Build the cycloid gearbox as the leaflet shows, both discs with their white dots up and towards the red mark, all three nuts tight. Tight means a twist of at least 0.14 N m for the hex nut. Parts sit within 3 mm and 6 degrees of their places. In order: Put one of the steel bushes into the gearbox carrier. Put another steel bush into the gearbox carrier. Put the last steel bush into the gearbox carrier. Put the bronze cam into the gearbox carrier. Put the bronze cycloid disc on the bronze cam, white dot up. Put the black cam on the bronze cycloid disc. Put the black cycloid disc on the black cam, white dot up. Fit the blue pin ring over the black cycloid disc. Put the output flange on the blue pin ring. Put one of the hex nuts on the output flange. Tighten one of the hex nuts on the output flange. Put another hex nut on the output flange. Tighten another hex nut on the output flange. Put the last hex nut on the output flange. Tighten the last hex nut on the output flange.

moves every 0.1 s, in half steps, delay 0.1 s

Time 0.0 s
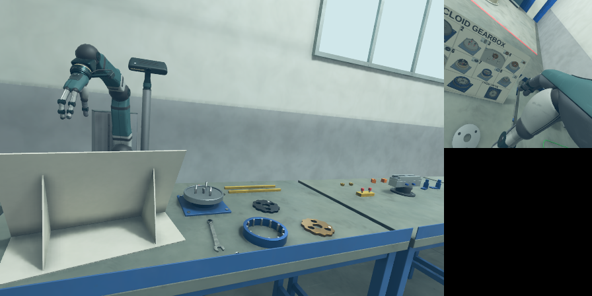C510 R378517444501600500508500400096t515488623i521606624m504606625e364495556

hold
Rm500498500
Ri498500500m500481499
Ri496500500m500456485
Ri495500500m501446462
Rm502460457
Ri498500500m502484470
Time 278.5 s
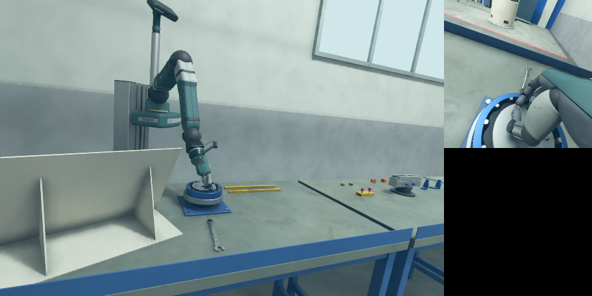C510 R495580467538592504511500401002t516534606i518559608m507544568e446455528

Rt503510495i502490494m500501498
hold
Rt502509496i501491495m500500499
Rt500503499i500497499m500499501
Rt500499500i500501500
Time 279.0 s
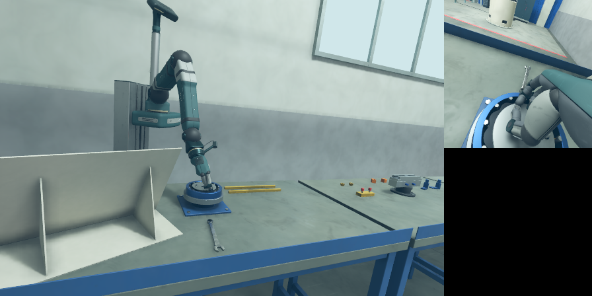C510 R495580467538592504511500401002t517534606i519559608m507544566e445455528

Rt500496500i500503500
Rt500495501i500504500
Rt500497500
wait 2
Ri499501500m500500503
hold
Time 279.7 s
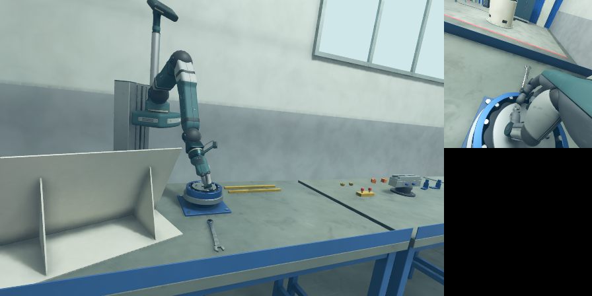C510 R495580467538592504511500401008t517530606i519563608m507543567e445455528

hold
Rm500500502
R500500500499498503500
R502500499495486510500
R502500499492474521500
R504500499490460533500
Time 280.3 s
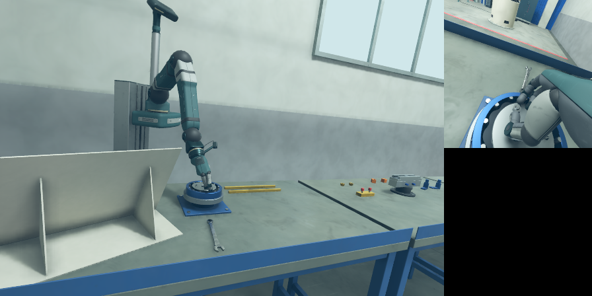C510 R495580467535594504515499401009t517530606i518564608m507543571e446455528

R504498501487452538500
R504498501490456533500t500500501
R502498499493468523500
R500500500496484512500m500500502
hold
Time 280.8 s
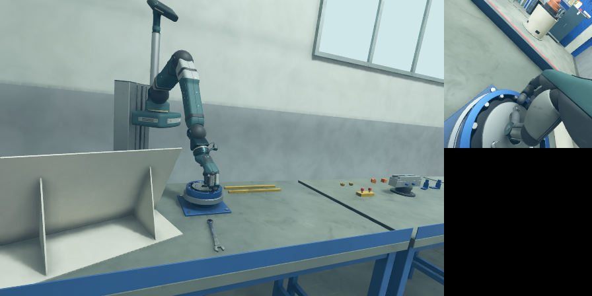C510 R494580467505600502550500414009t517530606i518564608m507543571e447454529

hold
Rt500505500i500495500m499500501
R502498499500500500500
Ri500495500m500500501
R500500500t501497500i501495500
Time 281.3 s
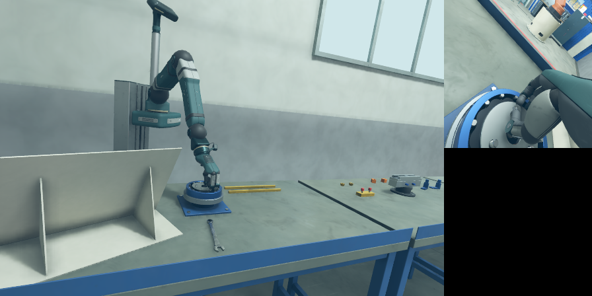C510 R494580467503600502552500415003t517533607i518560608m506543574e447454529

Ri501495500
Rt500501498i500497498
Rt500509496i501493495m500500498
Rt501514493i502488491m500500497
Rt502514493i503486491m500500497
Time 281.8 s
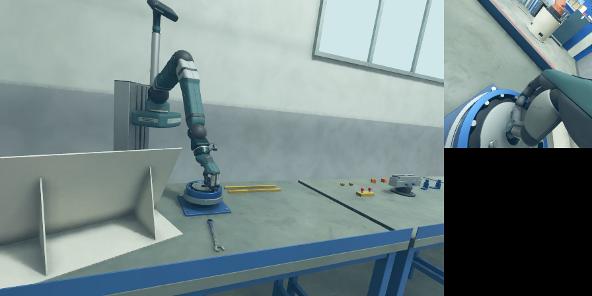C510 R494580467503600502552500415002t518534606i519558608m506543573e447454529

R500500500502502499500t502515492i501484490m500500497
R500500500506514492500i498485491m500500497
R497502499507526483500m500500497
R496502499510534478500m500500497
R494504500510538473500
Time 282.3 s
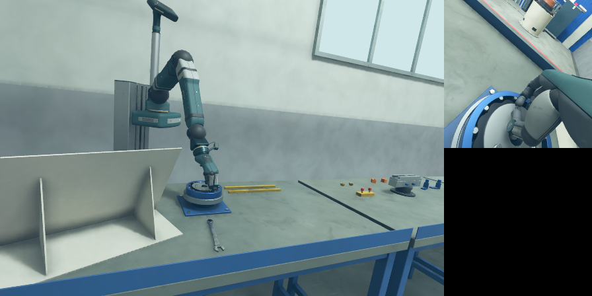C510 R495580467512599505541499409001t517534606i518557609m507543568e446454529

R494504502509540470500i504484489m500500497
R494504502508540468500
R494504502506538466500
R494506502503534465500m500501498
R495506504502530468500
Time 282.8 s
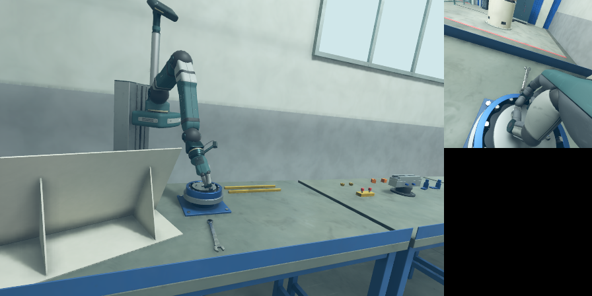C510 R495579467540592503510499400001t516534606i518558609m507543565e446455528

R497506503501524470500
R497506503499520473500
R497506503499516477500
R497506503500510487500
R499504503501504496500
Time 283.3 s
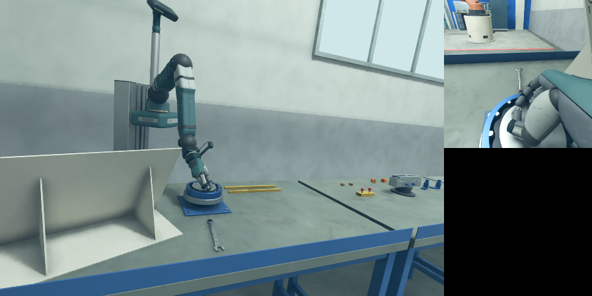C510 R495579467563577492488499401002t516534606i518558609m507544563e446458526

hold
hold
R500500500500500500500
hold
hold
Rt505515491m500501499
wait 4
Rt504511494i503488493
R501502502t501503498i501496498
R501502502t499498500i498501500
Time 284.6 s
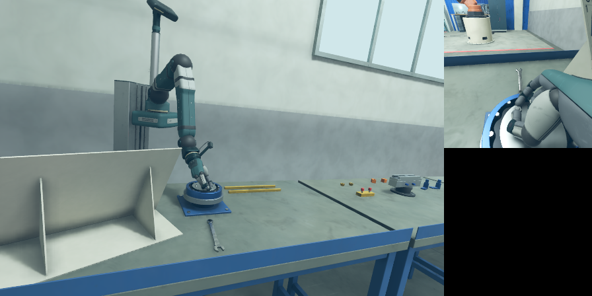C510 R495579467564577491487500401002t517534606i520557609m507545562e446459526

R500502500t499495502i496504500
Rt499494502i498506500m500500501
Rt500494502i498507499m500499505
Rt501495501i499504499m500499506
Rt501496500i500501499m500500506
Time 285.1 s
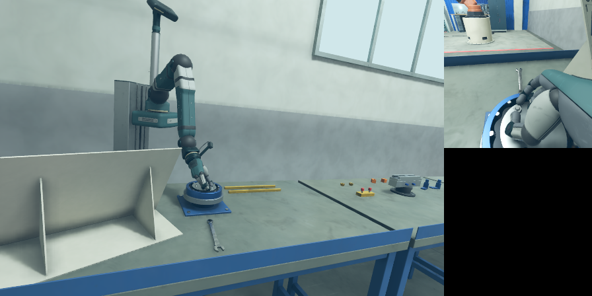C510 R495579467564576491487500401009t517530606i518563608m507545564e446459526

Rm500500506
Rt500497500m500499505
Rt500501500i500499500m500499504
Rt500504499i501497499m500500499
R500500500499498503500m500500497
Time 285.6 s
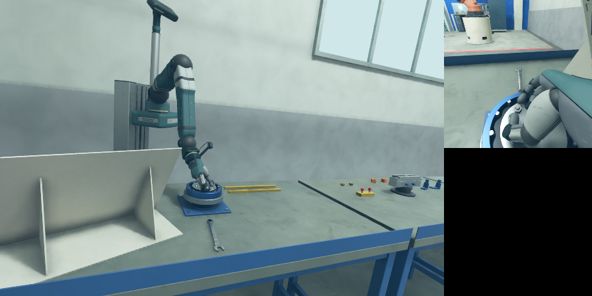C510 R495580467564576491487500401012t518527606i518565607m507543573e446459526

R500500500491486518500
R502498499484470533500t499500501i499502501m500500503
R504498499475456546500i499502501
R504498499470446556500
R504500501469442559500
